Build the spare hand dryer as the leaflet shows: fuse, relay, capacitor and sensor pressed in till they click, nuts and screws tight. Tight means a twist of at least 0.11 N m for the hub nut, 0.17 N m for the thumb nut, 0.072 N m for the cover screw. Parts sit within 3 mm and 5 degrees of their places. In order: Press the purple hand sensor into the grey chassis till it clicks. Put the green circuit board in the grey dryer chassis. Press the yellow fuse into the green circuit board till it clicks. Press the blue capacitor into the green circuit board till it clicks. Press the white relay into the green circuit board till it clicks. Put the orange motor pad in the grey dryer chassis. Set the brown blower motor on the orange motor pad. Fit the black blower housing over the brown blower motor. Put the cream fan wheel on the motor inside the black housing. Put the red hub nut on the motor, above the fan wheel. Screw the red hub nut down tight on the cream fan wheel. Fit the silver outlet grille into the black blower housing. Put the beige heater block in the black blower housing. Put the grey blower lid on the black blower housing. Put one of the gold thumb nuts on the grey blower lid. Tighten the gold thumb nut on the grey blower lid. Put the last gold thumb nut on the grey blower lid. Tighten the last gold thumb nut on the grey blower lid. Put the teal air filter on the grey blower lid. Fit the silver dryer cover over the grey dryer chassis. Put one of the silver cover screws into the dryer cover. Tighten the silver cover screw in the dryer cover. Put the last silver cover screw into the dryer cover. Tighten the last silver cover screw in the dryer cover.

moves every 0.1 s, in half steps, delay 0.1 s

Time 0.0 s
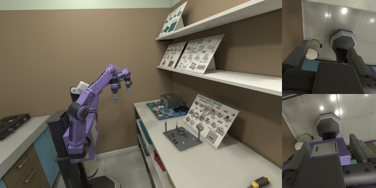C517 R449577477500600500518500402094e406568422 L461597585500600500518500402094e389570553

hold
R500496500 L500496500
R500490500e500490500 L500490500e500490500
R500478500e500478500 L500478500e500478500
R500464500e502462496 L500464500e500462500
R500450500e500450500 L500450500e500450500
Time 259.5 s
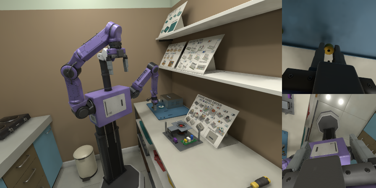C517 R468522438501600500428500430094e398513443 L530659599500600500523500403023e527532556

L500498500
L501498494502498499500
L508492474502484499500
L520486446500466500500
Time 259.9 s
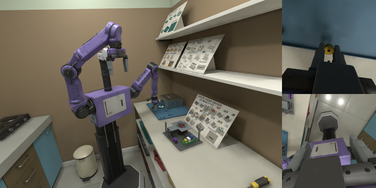C517 R468522438501600500428500430094e398513443 L531659598500600500525500403023e527532556

L537478411500442500500e497488401
L546472383500424500500e490490369
L552468364500414500500e478492350
L553466355499408498500e462496345
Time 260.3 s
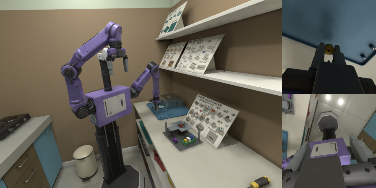C517 R468522438500600500428500430094e398513443 L537655583500600501556501417023e526530538

L552466354497406500500e450500349
L553466355497406500500e436506356
L553466355497406500500e428512367
L555466354499406498500
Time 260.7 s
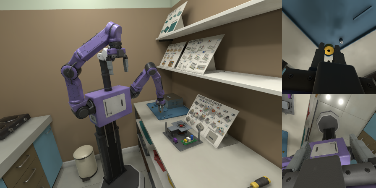C517 R468522438501600500428500430094e398513443 L547649558500600501592500460023e517530515

L554466353499406498500
L554466353498406501500
L554466353498404501500e435504448
L556466351497404500500e448492476
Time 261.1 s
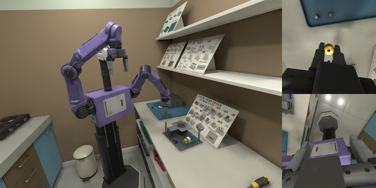C517 R468522438501600500428500430094e398513443 L554645539500600501600500503023e505533500

L557464353499404498500e461486494
L558464355499406498500e474488502
L556468359499408498500e491492504
L552478367499414498500e505498506
